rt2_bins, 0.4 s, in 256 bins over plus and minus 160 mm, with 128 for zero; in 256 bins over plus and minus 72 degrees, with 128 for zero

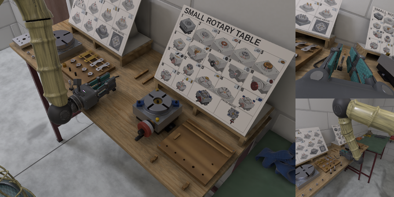R 697 -299 920, 100 -6 2, -6 -100 0, 24. Base. Camera 181 -946 1650, 53 45 -71, 65 -76 0

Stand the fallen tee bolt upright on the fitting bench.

0 114 129 149 127 135 127 201 128 128 128
